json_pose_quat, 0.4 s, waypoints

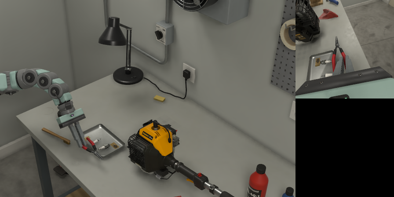R 449 320 68, 64 -8 -77, -12 -99 1, 9. Base. Camera 1711 -519 1379, -58 57 -58, 70 71 -1
{"arm": {"position": [0.449, 0.320, 0.068], "rotation": [0.025, 0.938, -0.054, 0.341], "gripper": 0.009}, "base": [0.000, 0.000, 0.000]}

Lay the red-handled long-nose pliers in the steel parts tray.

{"arm": {"position": [0.410, 0.409, 0.070], "rotation": [0.019, 0.938, -0.047, 0.343], "gripper": 0.000}}
